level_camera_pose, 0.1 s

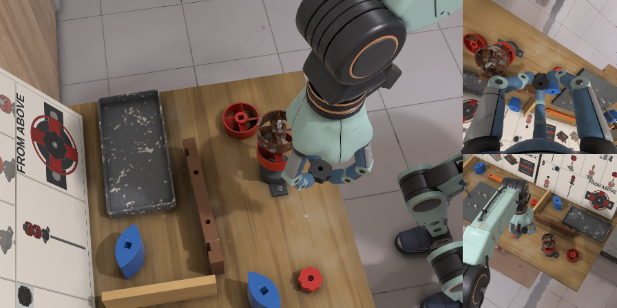R 100 661 370, 0 100 0, 16 0 -99, 23, tips 0 -19 146, 18 10 146, -15 9 146. Base. Camera 1684, -1 86 51, 100 1 0
R525665343500600500516500401023t500500500i500500500m500500500 B500500500

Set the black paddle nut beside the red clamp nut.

R526671341500600500499500400008t501512495i479488488m516493492
